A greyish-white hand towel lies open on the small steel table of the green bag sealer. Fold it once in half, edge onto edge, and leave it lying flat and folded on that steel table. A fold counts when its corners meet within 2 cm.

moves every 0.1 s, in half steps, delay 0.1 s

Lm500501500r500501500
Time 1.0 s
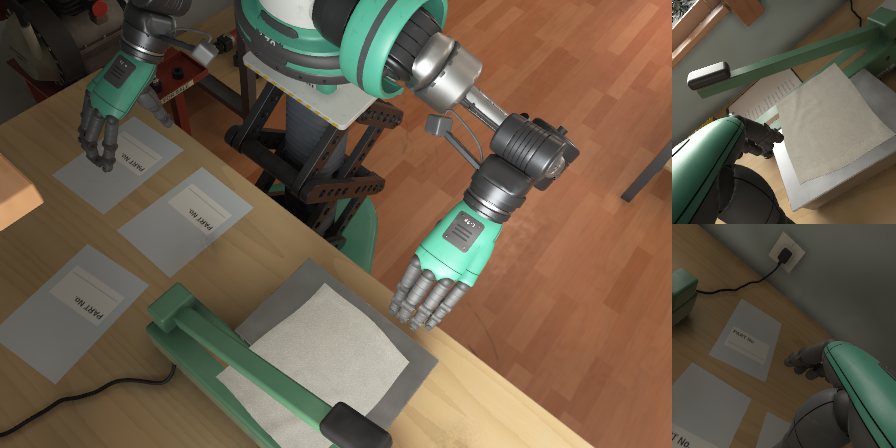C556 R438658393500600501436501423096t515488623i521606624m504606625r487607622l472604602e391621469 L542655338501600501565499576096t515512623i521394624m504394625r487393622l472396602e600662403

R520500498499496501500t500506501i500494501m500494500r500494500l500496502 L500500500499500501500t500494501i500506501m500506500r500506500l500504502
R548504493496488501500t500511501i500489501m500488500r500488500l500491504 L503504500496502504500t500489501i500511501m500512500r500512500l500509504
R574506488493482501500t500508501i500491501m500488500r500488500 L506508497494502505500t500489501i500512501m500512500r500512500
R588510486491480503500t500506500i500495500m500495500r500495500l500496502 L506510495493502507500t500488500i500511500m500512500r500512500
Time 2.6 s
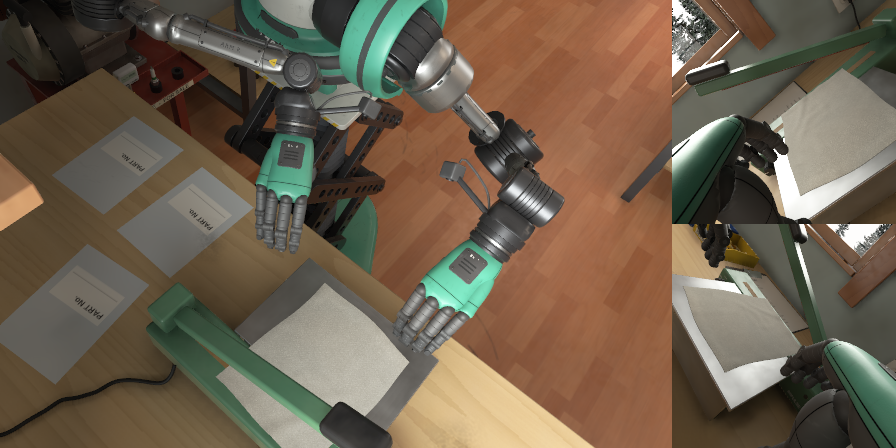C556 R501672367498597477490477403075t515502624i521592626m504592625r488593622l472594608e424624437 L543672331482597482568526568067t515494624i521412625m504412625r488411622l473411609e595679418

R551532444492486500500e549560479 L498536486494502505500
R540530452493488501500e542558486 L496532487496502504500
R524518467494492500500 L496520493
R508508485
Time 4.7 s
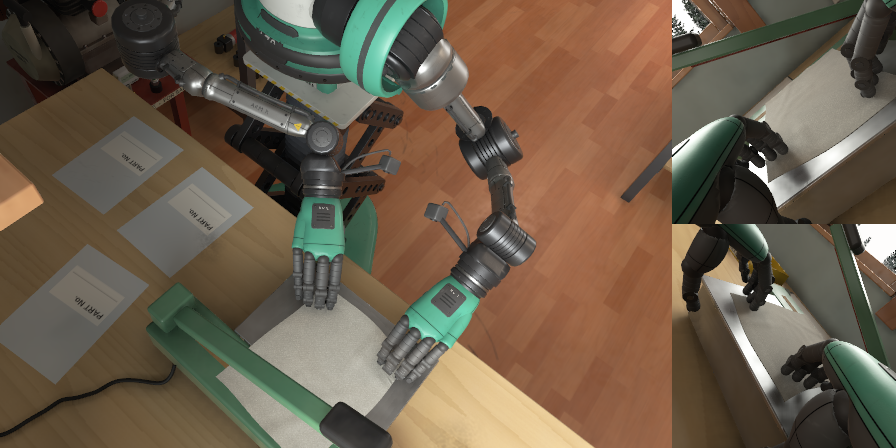C556 R513689354500596471500471404078t515501624i521593626m504594625r488593622l472593608e438642432 L540689327477595477568532566069t515495624i521412625m504410625r488411622l473411609e590686426

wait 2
Rt500503500i500497499m500495500r500497500l500499500 Lm501503501
R500506497503500500500t500506500i500498500m500498500r500495500l500497501 L503506497506500497500i500500501m501504501
R503506497t500516500i500493500m500495500 L503506497507500496500
R504506499500500500500t500502500i500496500m500495500r500498500l500501500
R504506499t500508500i500492500r500496500l500498500 Lt500498500i500502500m500504500r500501500l499500500
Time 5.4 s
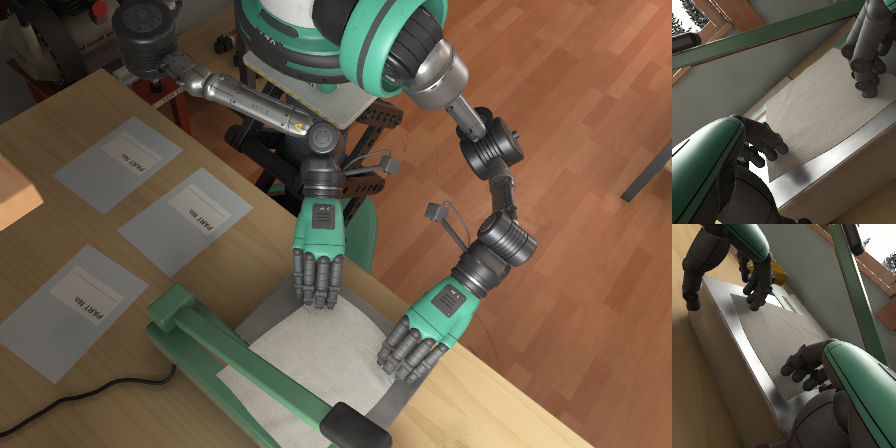C556 R514689354500596471500471404070t515507624i521591625m503594625r488589622l473588609e438642432 L540689327478595478568531566069t515495624i521411626m504411625r488411622l473411609e591685425

R506506500500500500500t501515498i500487500m501492500r500494500l500496500 L503508500503500500500t500495500i500500499m500502500r500504500l499502500
R506506500500500500500t500499500i500495501m501496501r500497500l500499500 L504508502t501485500i500505500m500504500
R504508502499500499500i500499500m500495501 L506508503501500501500t500498500i500502500m499500500r500502500
R504508502497500500500t499496500i500498500m500500501r500499500l499500500 L506506503499500501500t500494500i500504500m500504500r500503500l500500499
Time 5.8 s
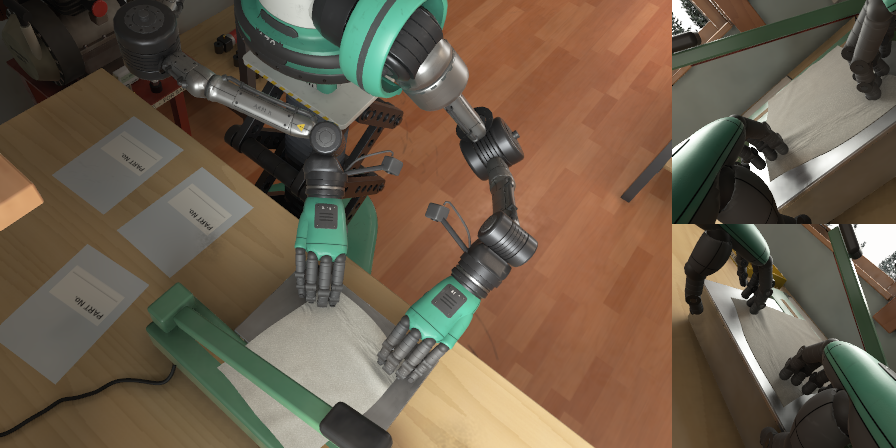C556 R514689354500595469500469405053t516519624i521586625m504588625r488584622l473585610e438642432 L540689327477595479568531566063t515489624i521412625m504410625r488414622l473415610e591686425

R506506503t500501500m500498500r500499500l500498500 L506506503499500501500t501486498i500511500m500508500r500504500l499501499
R507506502499500501500t500501500i500496500m500496500r500497500l500497500 L504506502t500501500i500504500m500505500r500503500l499497498
R506506500497500500500i500495500m500495500r500498500 L506506503500500503500i500504500m500505500l499496498
R506504500497500500500t500501500i500494500m500495500r500497500l500497500 L506508503500500503500t499508501i500504500m500505501r500502500l499495498
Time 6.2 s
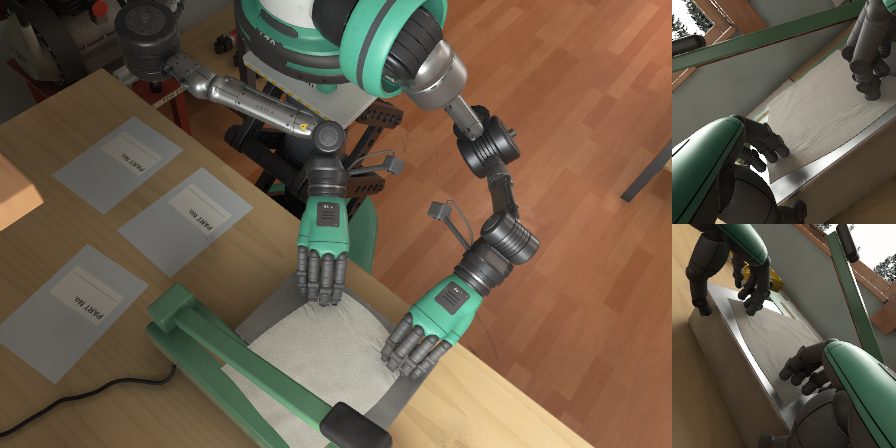C556 R515689354500594466500466406059t515513624i521586625m504589625r488583622l473585609e439643432 L541689328475594476568534565048t516478624i521416626m504414625r488418622l473419611e590687427

R504504502497500500500m500495500 L506508503499500501500m500505500l499496498
R506506503497500500500t500503500i500495500m500495500r500497500l500497500 L506508503497500503500t500498500r500503500l499499498
R504506502497500500500i500495500m500495500 L506508503497500503500i500505500m500501500l499496499
R506506500494498500500t500503500r500496500l500497500 L506506503498500504500t500496500r500503500l500493498
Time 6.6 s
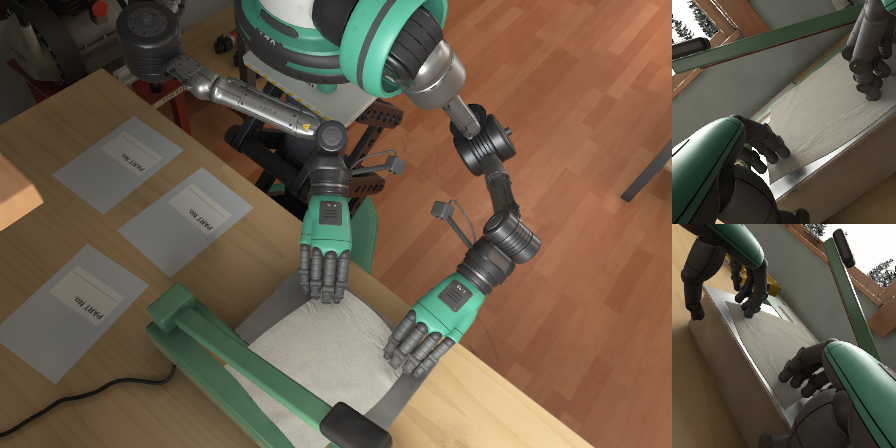C556 R516690354500592462500462408055t515514624i521583625m504585625r488580622l473582609e439643432 L542689329473592474567538564055t515486625i521417626m504415625r488420622l473417611e588688430

R506506500494498500500i500495500m500495500 L506506503498500504500
R506506503494500500500t500504500i501495500m500495500r500496500l500497500 L504506504497500503500t500496500r500504500l500496499
R506506503494500500500 L504506504496500504500
R506506503494500500500t500504500i500495500m501495500r500497500l500496500 L505506506496500504500t500497500i500508500r500504500
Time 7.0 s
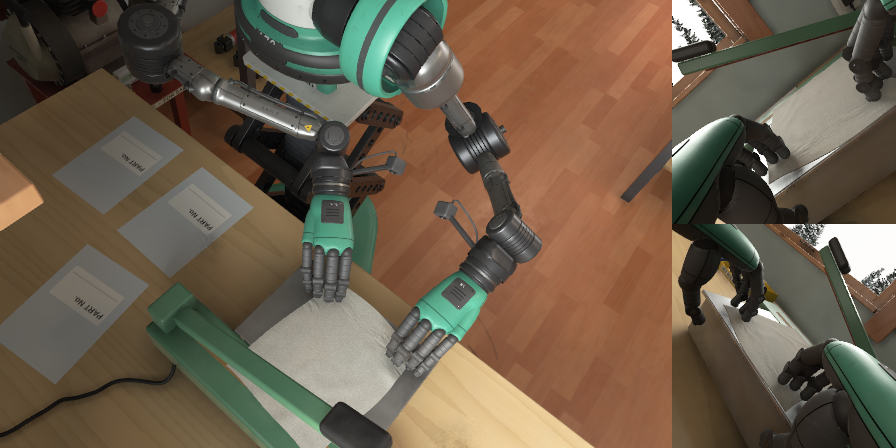C556 R517690354500590457500457410048t515517624i521579625m503582625r488576622l473579609e439644432 L542689329469591471565542563051t515482625i521418626m504414625r488423622l473410609e587690432

R506506503494500500500i500495500l500497500 L506504503496500504500t500495499i500503500m500502500r500497500
R506506503493500501500t500503500i500495500m500495500r500497500l500496500 L506504503496500507500t501483496i500509499m500506499r500497500l500501500
R504506502492500500500i500495500m500495500 L506506503494500508500t502471491i499516497m500510498r500497500
R504506502492500500500t500504500i500495500r500496500l500497500 L505504506493500507500t503472490i499518497m500510498r500501500l500502501
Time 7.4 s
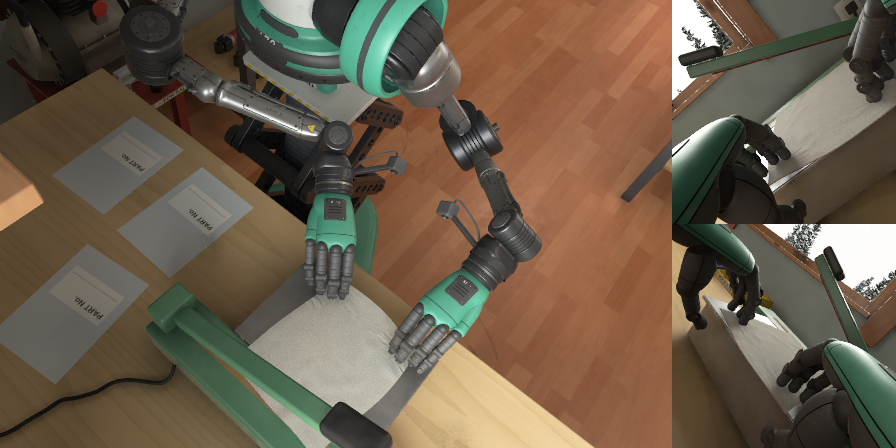C556 R518690355500587452500452413042t515521624i521577625m504579625r488573622l473575609e440645432 L543690330465588467563548561042t515475624i521420626m504417625r488423622l472410609e584692436

R506506503489500500500i500495500m500495500 L505506506493500507500t503475489i499521495m500511498r500504500l500503501
R507506502487500501500t500504500i500494500m500495500r500496500l500497500 L504508504491500508500t503476488i500522494m500511498r500506500
R504506502486500500500i500494500m500495500 L504510502491500508500t501484493i500517496m500507499r500506500l500501500
R503506500486500500500t500503500i500494500m500495500r500497500l500496500 L503510500493500510500t501488495m500505500r500505500
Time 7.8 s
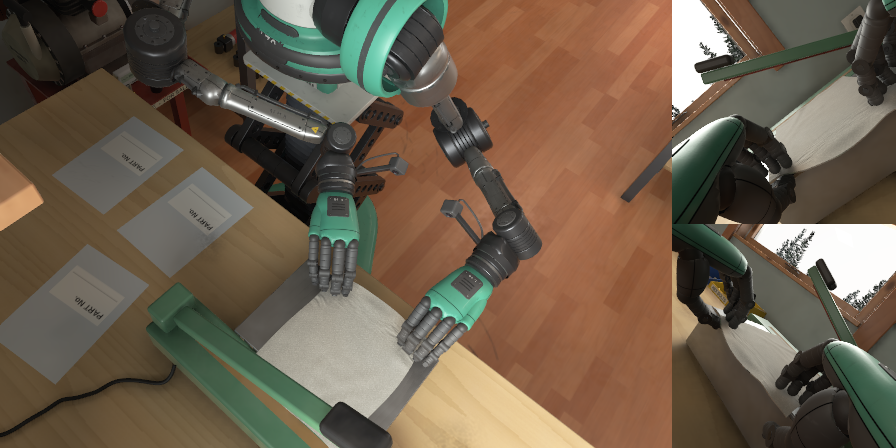C556 R519690355500583444500444417034t515525624i521573626m504575625r488569622l473572609e440646432 L544689332459582461559557557007t518453617i520432623m504430623r488426622l472413610e580694440

R503506500486500500500i500493500m500495500 L504510502493500510500t501486494i500515497m500505500r500505500
R504506502487500501500t500504500i500492499m500495500r500497500l500497500 L504510502491500508500t501485492i500516496m500506499r500504500l500501500
R504504502i500497499m500494500r500497500l500498500 L504508502t502483491i500517496m500507499r500504500
R504504499t500504500m500494499r500496500l500497500 Lt502482490i499518495m500507499
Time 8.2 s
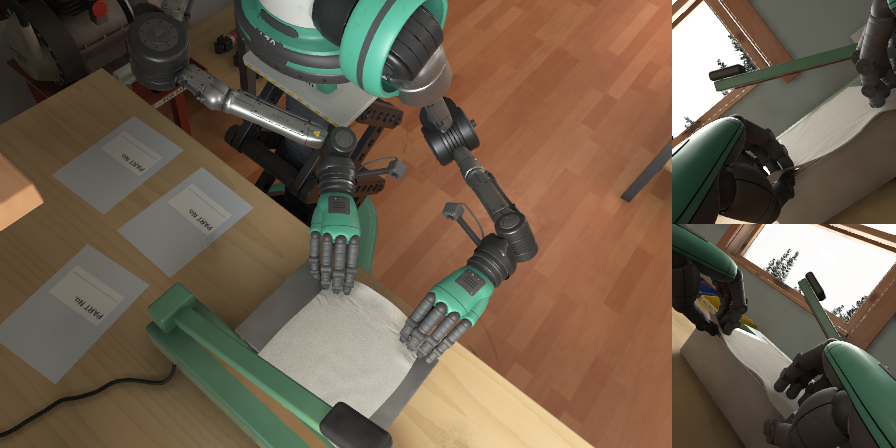C556 R520690355500576435500435424027t515528624i521570626m504570626r488566622l473568609e441648433 L544689332453575455554566553003t517451618i521434624m504432623r488432622l472413610e575697442

R504502499m500493499 L503506503t502481489i499518494m500507498r500502500l500501500
Rt500508498i500494499m500496499r500497500l500497500 L503506503t502478487i499520493m500508498r500503500
R504502499t502523491i499485496m500492497 Lt503477486i500520493m500509498
Rt504536482i499478493m501487495r500497500l500498500 L503506503i500520493
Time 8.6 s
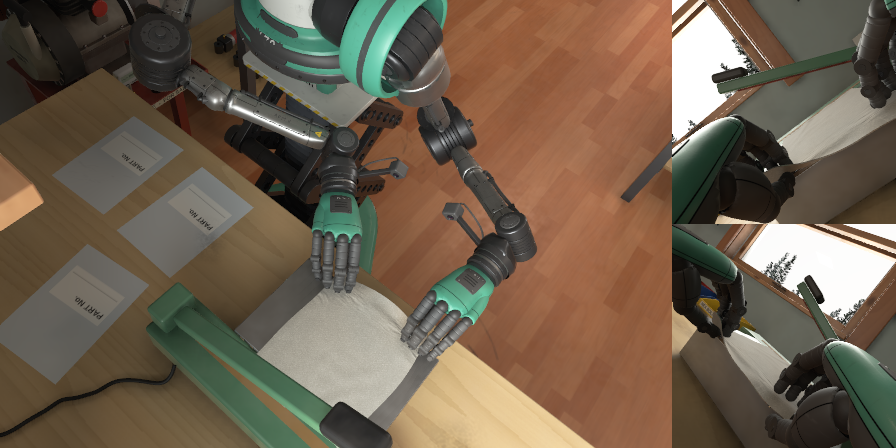C556 R520690355500575434500434425020t516532624i521567625m504568626r488564622l473565609e442648433 L544689332452575454554566552001t517451619i520436624m504434623r488436622l472415610e575697443

R504504499t504532482i499478492m501487495 L504506504t503476485i500520493r500502500l500501500
R503506500t502516491i500482493m500491497r500498500l500498500 Lt503478486
R503506500t502513493m500492498r500498500l500498500 L503508500t503483490
R504506499t502514493i499481493m500492498r500498500l500498500 L503506500t503483489m501507498r500501500
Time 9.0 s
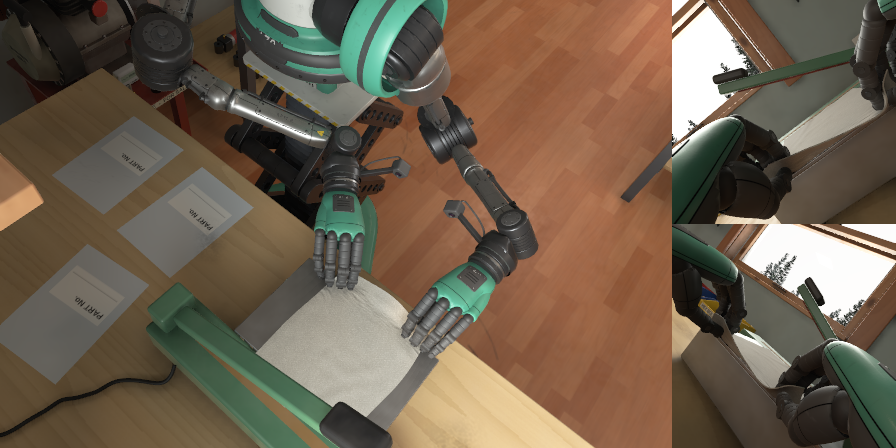C556 R521689355500575434500434425000t517553616i521562624m504562623r488561622l473563609e442648432 L545689333452575454554566552000t517445617i522437624m504436623r488438622l472416610e575697443

Rt502515491i498480492m501490497r500497500l500498500 Lt503483489i498520493m501508498
R501506499t502517490i498478492l500498500 Lt503482488i497521492r500501500
Rt503518489i499477491m501490497l500498500
Rr500498499l500498500 Lm500508497r500501500
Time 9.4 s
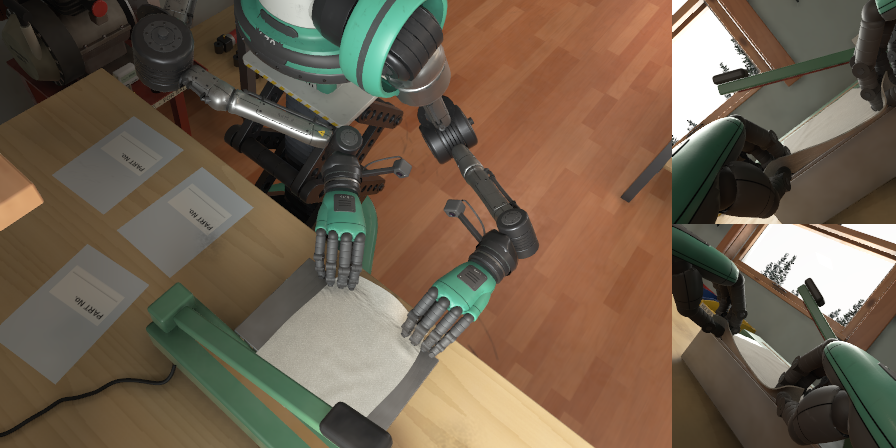C556 R522689355500575434500434425000t517554617i520562625m504561624r488558622l472560609e443648432 L545688333453575454554566552000t516445617i522437624m504438624r488439622l472416610e575697444

Rt504519488i500476490m500490496r500498499l500498500e494536508 Li499521492
Rm500489496r500498500
Rt503517490i500477491m500490497r500498500 Lt505484490i500520493m501507498
R499506499t501511494i499481493m500492497l500499500 L503506497t504490495i500516495m501505499
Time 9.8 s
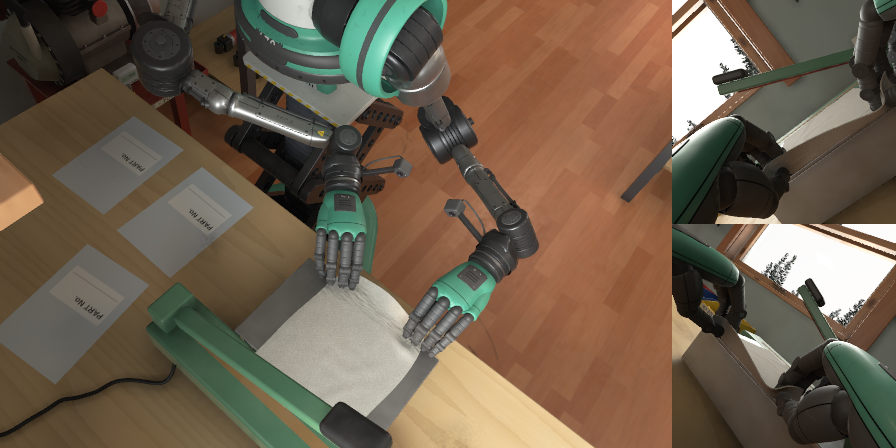C556 R522688355500575434500434425000t517554617i521562625m504560624r488557622l472558609e442653433 L545688333453575454554566552000t514445617i520437624m504438624r488440622l472416610e575697444

Rt501507497i500483494m500493498e497516506 L503504497t503494497i500514496m501504499
R499504499t502504498i501485495m500494498r500498500 L501502499t502497499i500512497m500503499r500501500
R499502499t500502500i499486496m500495499e498520507 Lt502499500i500511497l500499500
R499500499t500501500i499488496e498522507 L501500499t502500500i499510497m500502499
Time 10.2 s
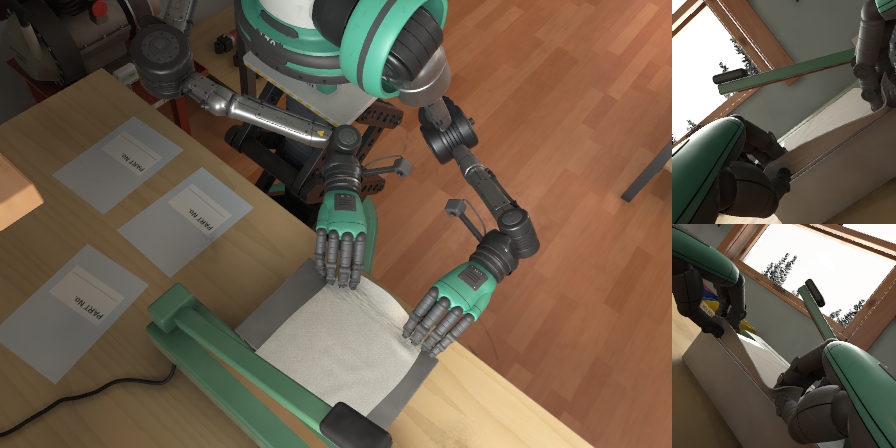C556 R522688355500575434500434425000t517553618i522561626m504559625r488556622l472557609e442654434 L545688333453575454554566552000t515445617i521437625m504438624r488440622l472416610e575697443

R499498499t500500501m500496499e498520507 L501496499t501500501i499509497m500501500
R499490499i499489496l500499500e497514506 L500488500t501501501l500499500
R500482500500498500500e494510505 L500480503t501501501i499508498
R501474501t500501500i499490497r500499500e496514507 L500474506
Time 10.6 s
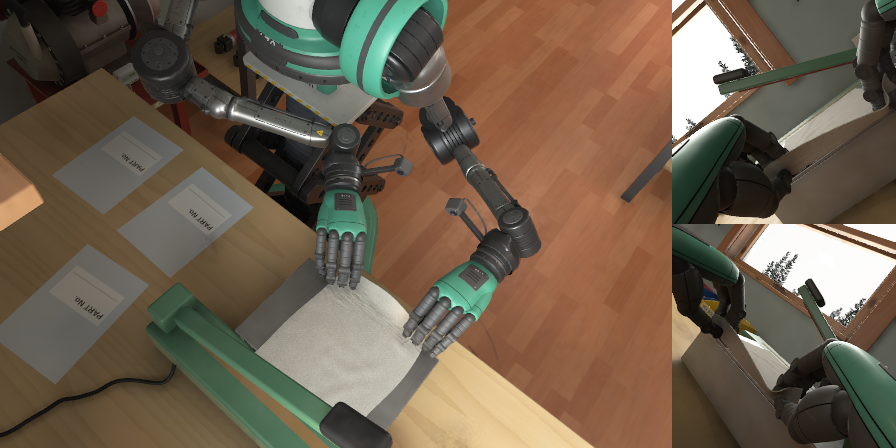C556 R522687355500576434500434424000t516551619i521560626m504557625r488554622l472557609e441658435 L545687333453576455554565553000t515447619i522438625m504438624r488441622l472415610e576697443

R501468504499498499500e497520508 L498470507499500501500t501501501l500499500
R501464504499496499500t501500500e495522510 L498466507r500501500
R501466501l500499500e498520510 L498464507
R500478500e501512504 L500478506m500501500
